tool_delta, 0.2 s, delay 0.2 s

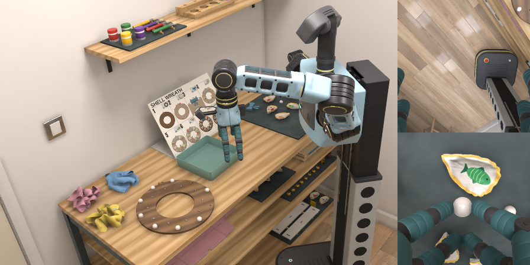R 416 1148 2186, 3 99 14, -99 1 13, 16, tips 18 -17 131, 19 15 132, -19 5 130, -19 -9 130. L 18 717 1079, 0 100 0, -9 0 100, 112, tips 19 66 131, 19 -66 131, -19 -66 131, -19 66 131. Base. Camera 1242, -5 53 85, 99 10 0

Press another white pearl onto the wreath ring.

R575586474497501484485t500502499i500496499m500499500r500501499 L501500500 B500500500
